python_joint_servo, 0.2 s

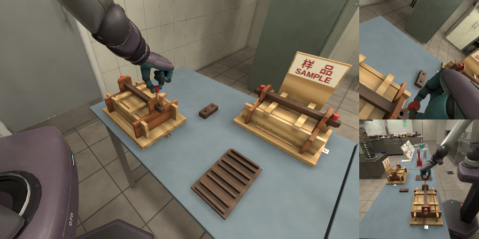R joints -47 17 -6 125 100 -10 -80, 401 277 198, 1 5 -100, 94 34 2, 6, tips 15 30 124, 16 58 125, 7 45 63, -10 42 56, -22 41 51. Torso joints 705. Base. Camera 269 -184 487, 31 67 -67, 91 -41 0
arm.servo_j([-0.825, 0.291, -0.103, 2.179, 1.741, -0.179, -1.402])
arm.gripper.move(0.006)
arm.move_thumb(0.015, 0.030, 0.124)
arm.move_index(0.016, 0.058, 0.125)
arm.move_middle(0.007, 0.045, 0.063)
arm.move_ring(-0.010, 0.042, 0.056)
arm.move_little(-0.022, 0.041, 0.051)
torso.move(0.705)
base.move(0.000, 0.000, 0.000)

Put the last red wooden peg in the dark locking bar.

arm.servo_j([-0.830, 0.295, -0.112, 2.180, 1.717, -0.174, -1.378])
arm.gripper.move(0.000)
arm.move_thumb(0.016, 0.040, 0.122)
arm.move_index(0.017, 0.050, 0.123)
arm.move_ring(-0.011, 0.043, 0.056)
arm.move_little(-0.021, 0.041, 0.051)
